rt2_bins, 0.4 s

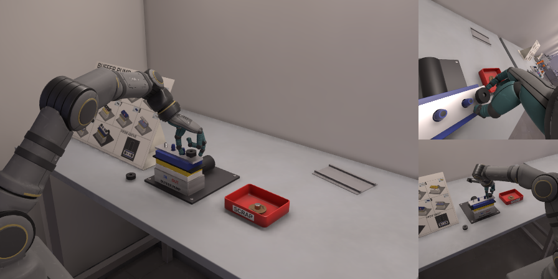R 581 94 978, 0 0 -100, 62 -78 0, 26, tips 13 13 104, 13 66 105, 5 37 60. Base. Camera -79 -747 1459, 60 70 -38, 76 -65 0

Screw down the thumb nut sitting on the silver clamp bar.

0 124 134 130 128 128 128 126 129 123 128 129 133 128 128 128 128 128 128 128
